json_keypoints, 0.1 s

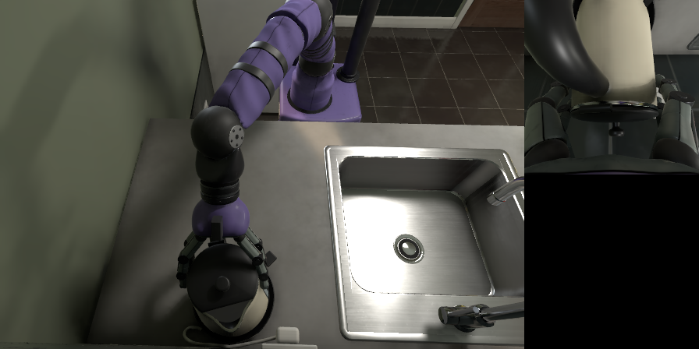R 749 -221 186, 62 0 -78, -2 100 -1, 113, tips 19 -61 148, 18 68 148, -18 71 147, -18 -63 147. Camera 859 -150 724, -50 -1 -86, -3 100 0
{"arm": {"points": [674.3, -221.4, 279.9, 750.1, -287.6, 186.6, 748.0, -154.6, 185.3], "thumb": [19.1, -61.4, 147.8], "index": [18.4, 67.6, 147.8], "middle": [-18.4, 71.1, 146.7], "ring": [-18.4, -63.4, 147.2]}}

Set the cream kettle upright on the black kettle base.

{"arm": {"points": [674.8, -223.0, 277.4, 750.1, -288.9, 183.2, 748.1, -154.7, 183.2], "thumb": [19.1, -62.4, 147.8], "index": [18.4, 68.6, 147.8], "middle": [-18.4, 70.1, 147.7], "ring": [-18.4, -64.4, 147.2]}}
